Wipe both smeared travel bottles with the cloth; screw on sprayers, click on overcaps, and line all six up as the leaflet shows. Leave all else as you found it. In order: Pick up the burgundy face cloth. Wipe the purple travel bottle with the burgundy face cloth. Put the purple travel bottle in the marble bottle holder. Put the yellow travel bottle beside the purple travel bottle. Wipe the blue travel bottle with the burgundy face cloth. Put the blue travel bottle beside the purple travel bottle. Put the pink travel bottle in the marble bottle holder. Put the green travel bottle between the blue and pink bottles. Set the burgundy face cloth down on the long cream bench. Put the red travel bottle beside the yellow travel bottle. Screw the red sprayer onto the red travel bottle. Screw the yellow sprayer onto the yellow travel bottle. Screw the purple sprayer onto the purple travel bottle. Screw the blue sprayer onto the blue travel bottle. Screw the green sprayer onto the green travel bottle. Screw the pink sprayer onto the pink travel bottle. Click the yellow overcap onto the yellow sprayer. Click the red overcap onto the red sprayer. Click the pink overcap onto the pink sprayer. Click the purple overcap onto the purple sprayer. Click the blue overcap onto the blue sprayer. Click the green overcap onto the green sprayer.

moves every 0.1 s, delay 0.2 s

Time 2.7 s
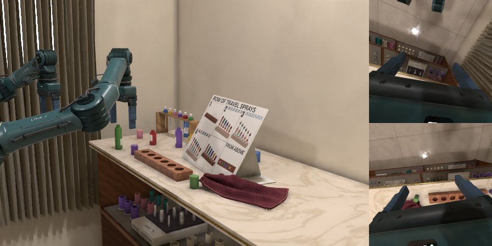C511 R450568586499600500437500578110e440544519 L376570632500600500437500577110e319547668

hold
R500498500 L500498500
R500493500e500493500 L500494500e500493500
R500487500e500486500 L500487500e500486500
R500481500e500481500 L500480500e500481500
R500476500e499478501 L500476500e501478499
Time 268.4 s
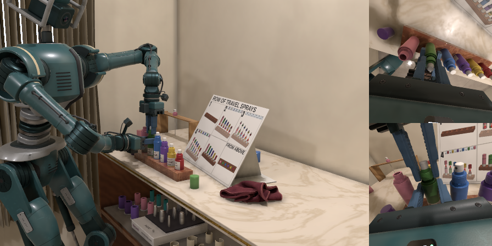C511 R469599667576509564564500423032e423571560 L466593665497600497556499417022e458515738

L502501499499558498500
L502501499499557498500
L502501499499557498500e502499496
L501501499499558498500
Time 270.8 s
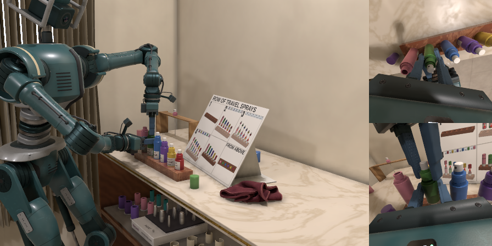C511 R469599667576509564564500423032e423571560 L467593665498600498520498402031e458515737

L500500500499442501500e498500503
L499500500500442502500
L500500500500441502500
L499501501500442501500e500500500
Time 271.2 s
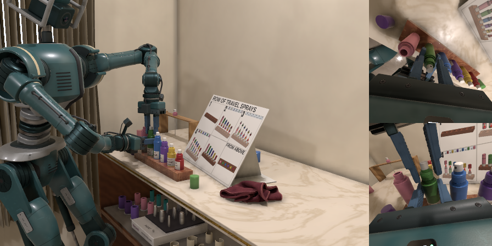C511 R469599667576509564564500423032e423571560 L467593665500600496587498450031e457515739

L499500501500442501500
L499499500500442501500
L500500500500441501500e503499496
L500500500500441501500
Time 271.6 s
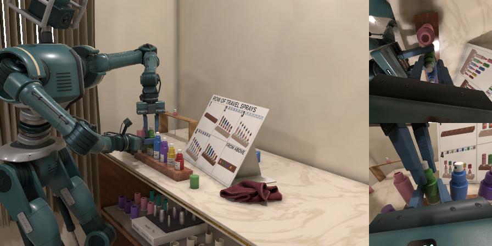C511 R469599667576509564564500423032e423572560 L467593666503600498595498532031e457515738

L500500499499442501500
L499500499499442501500e502501497
L499500499500442502500
L500500499500442502500
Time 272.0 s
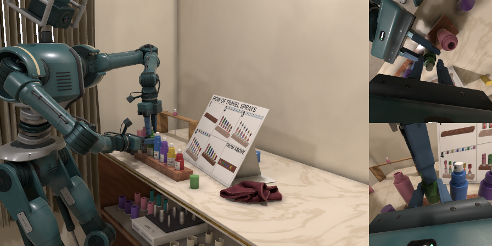C511 R469599667576509564564500423032e423571560 L467593665504600500539498592031e459515737

L500501500500441501500e502500498
L500500500500441501500
L500500499500445501469
L500500499500466501500
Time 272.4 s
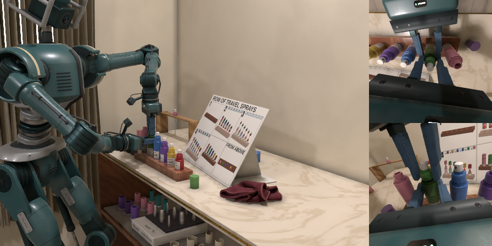C511 R469599667576509564564500423032e423571560 L467593665502600503457498590031e460516736

L500500500500486500500
hold
L500500500500504500500
L500500500500524499500e500496499
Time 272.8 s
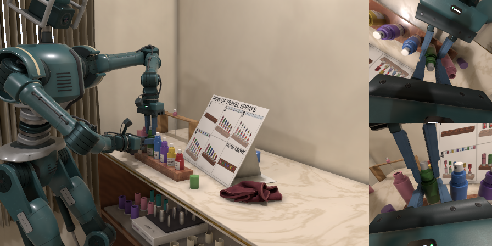C511 R469599667576509564564500423032e423571560 L466593665500600504424498565023e460516735

L500500500500545499500
L500500501500556499500
L500501501500558499500e497499505
L501501501500558498500
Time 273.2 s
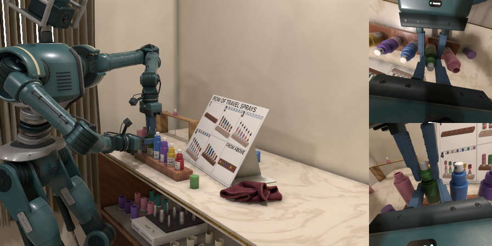C511 R469599667576509564564500423032e423571560 L466593665502600503458498591022e460515735

L501500501500558498500
L501500501500558499500e497498503
L501501501501558499500
L501501501501558498500
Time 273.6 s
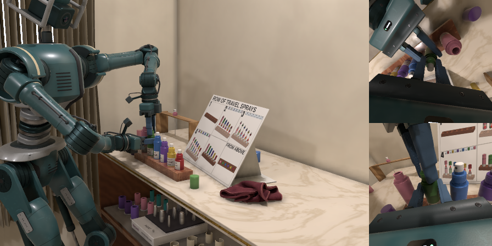C511 R469599667576509564564499423032e423571560 L467593665503600500540499592022e459516737

L501501501500559498500e498499502
L502501501500558498500
L502501501501558498500
L502501501501558498500
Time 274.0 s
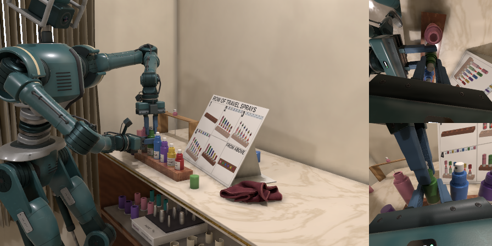C511 R469599667576509564564499423032e423571560 L467593665502600497595499531022e458515738

L502501501500558497500e499498500
L503501501500559497500
L503501500500559497500
L503501500500558497500e501499499
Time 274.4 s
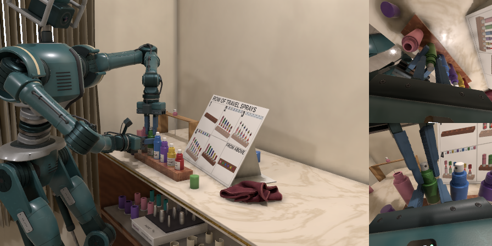C511 R469599667576509564564499423032e423571560 L466593665499600496587499450023e458515738

L503501499499558497500
L503501499499559497500
L502501499499558498500e502498497
R499500499500500500500 L501502498499559498500
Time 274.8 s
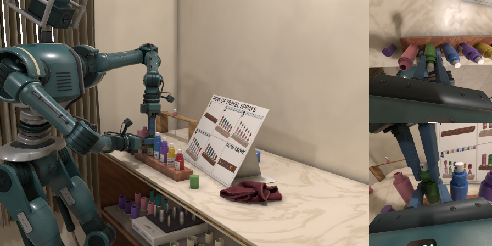C511 R469599667577509564564500423032e423571560 L467593665496600499520499402023e459514737

L501502498499560499500
L500502498499559499500e502500497
L500502499499555500500
L499499499499537500500
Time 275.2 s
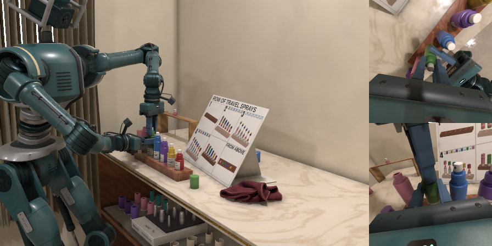C511 R469599667577509563563501422031e422572560 L467593665497600501441499419022e460514735

R500500500499498500514 L499497500499515500515
L499497500500504500511
L500498499500501500500
R499500501500500500500
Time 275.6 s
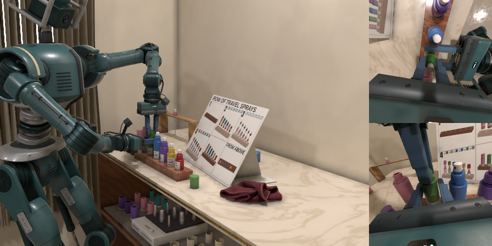C511 R469599666577509563564500423040e423572560 L467593665497600502413498451023e460514735

hold
hold
R500500500
hold
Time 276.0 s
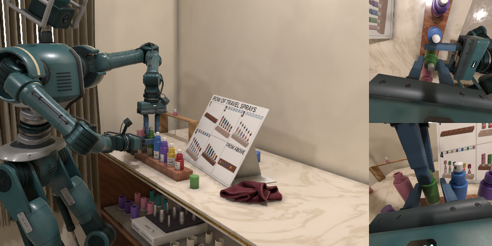C511 R469599667577509563564500423045e423571560 L467592665497600502413498451034e460514735

hold
R488500490 L501483507500495500500
R476500483 L503467516500487500510e483488519
R468498492 L507464534501472500500e470491535
R468495508 L510473552501458500500
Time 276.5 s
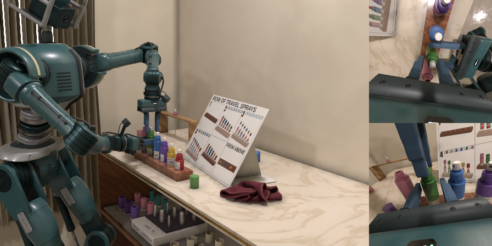C511 R466599664577509563564500423045e422572558 L467588667497600501415498447034e459513736

R473494522e500510519 L513485565501450500500
R480494526e502509524 L513494568501448499500
R489496518e502505517 L513499567502448499500
L514500568501448500500
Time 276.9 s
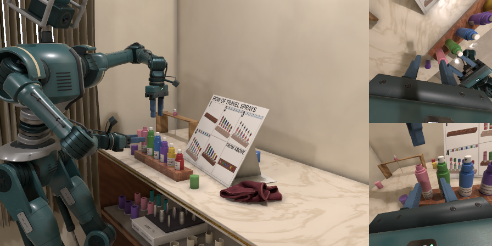C511 R454597668577509564564500423045e419575558 L471578688497600500460499408044e442514753

L514500568501449500500
L514500570501448500500
L514500570501448500500
L514500569501449500500e476517505
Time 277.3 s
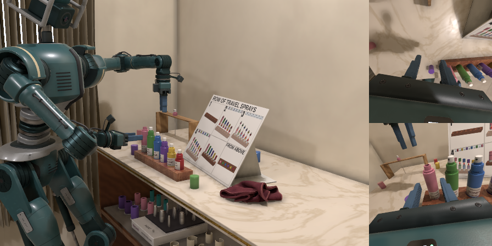C511 R452597671577509564564500423045e420576563 L477578716498600500533500406044e422526765

L514499569501449500500
L514499568501448500500
L513501570501448500500
L513504566501450500500
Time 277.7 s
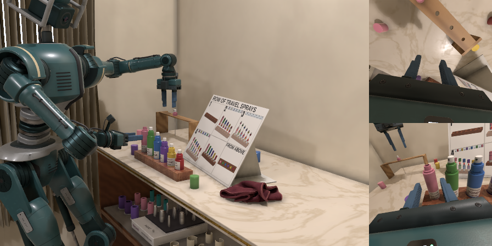C511 R452597671577509564564500423045e420576563 L482577745499600499588500453044e412533767

L511510555501457500500
L508514539501466500500e504500499
L505511521501481499500
L503504508501493499500
